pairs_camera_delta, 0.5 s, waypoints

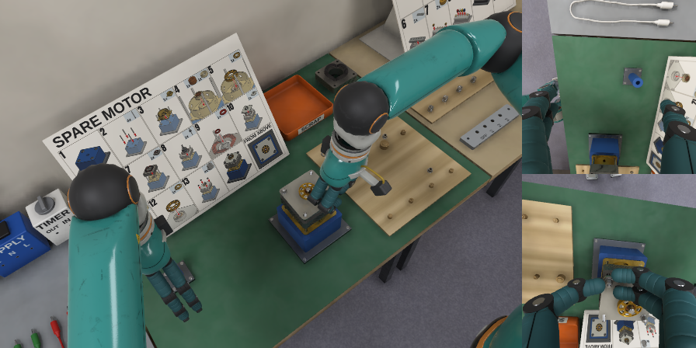R 135 41 744, 1 55 84, -71 59 -38, 7, tips 0 -13 129, 12 11 130, -12 12 131. L -149 155 652, 11 56 82, -56 -65 52, 126, tips 0 76 146, 12 -74 147, -12 -74 147. Base. Camera 778, -11 -56 -82

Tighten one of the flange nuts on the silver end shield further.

R: position x=-31 y=-18 z=-16 rotation rx=+4.0 ry=+21.9 rz=+29.2 grip=+2 thumb thumb_x=+0 thumb_y=-1 thumb_z=+0 index index_x=+0 index_y=+2 index_z=+0 middle middle_x=+0 middle_y=+1 middle_z=+0 | L: position x=+0 y=+0 z=+0 grip=-1 thumb thumb_x=+0 thumb_y=+0 thumb_z=+0 index index_x=+0 index_y=+0 index_z=+0 middle middle_x=+0 middle_y=+0 middle_z=+0
